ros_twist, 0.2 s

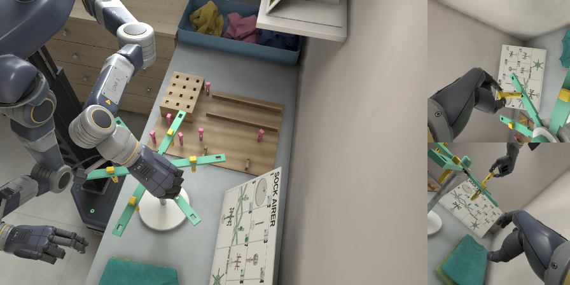R 255 -477 1051, 59 -2 -81, 80 21 57, 70, tips 15 4 125, 24 89 126, 6 89 125, -10 40 66, -21 39 60. L 473 -296 1181, 32 37 -87, -80 60 -4, 7, tips 15 -30 124, 16 -61 125, 7 -44 66, -10 -42 59, -21 -40 54. Base. Camera 623 -575 1893, -10 50 -86, 97 25 3

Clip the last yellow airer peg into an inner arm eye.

right_twist: {linear: {x: 0.000, y: 0.000, z: 0.000}, angular: {x: 0.00, y: 0.00, z: 0.00}}
right_gripper: {position: 0.071}
right_thumb: {thumb_x: 0.000, thumb_y: 0.000, thumb_z: 0.000}
right_index: {index_x: 0.000, index_y: 0.000, index_z: 0.000}
right_middle: {middle_x: 0.000, middle_y: 0.000, middle_z: 0.000}
right_ring: {ring_x: 0.000, ring_y: 0.000, ring_z: 0.000}
right_little: {little_x: 0.000, little_y: 0.000, little_z: 0.000}
left_twist: {linear: {x: 0.002, y: 0.006, z: -0.016}, angular: {x: 0.00, y: 0.00, z: 0.00}}
left_gripper: {position: 0.000}
left_thumb: {thumb_x: 0.000, thumb_y: 0.000, thumb_z: 0.000}
left_index: {index_x: 0.000, index_y: 0.000, index_z: 0.000}
left_middle: {middle_x: 0.000, middle_y: 0.000, middle_z: 0.000}
left_ring: {ring_x: 0.000, ring_y: 0.000, ring_z: 0.000}
left_little: {little_x: 0.000, little_y: 0.000, little_z: 0.000}
cmd_vel: {linear: {x: 0.000, y: 0.000}, angular: {z: 0.00}}
